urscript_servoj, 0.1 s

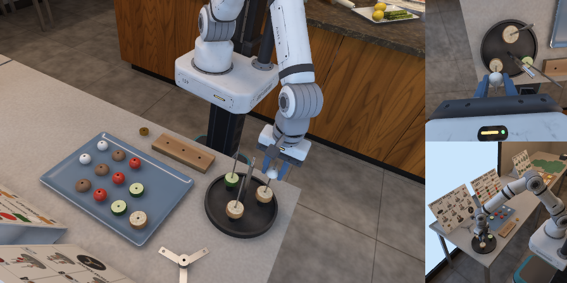R joints -50 36 96 0 48 44, 419 435 151, 0 0 -100, 11 -99 0, 31. Torso joints 522. Base. Camera 931 534 708, -63 -35 -70, -57 82 10
servoj([-0.8812, 0.6250, 1.6825, 0.0008, 0.8348, 0.7737])
rq_move(182)
set_torso([0.522])
set_base([0.000, 0.000, 0.0000])

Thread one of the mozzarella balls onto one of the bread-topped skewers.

servoj([-0.8828, 0.6436, 1.6885, 0.0018, 0.8091, 0.7748])
rq_move(190)
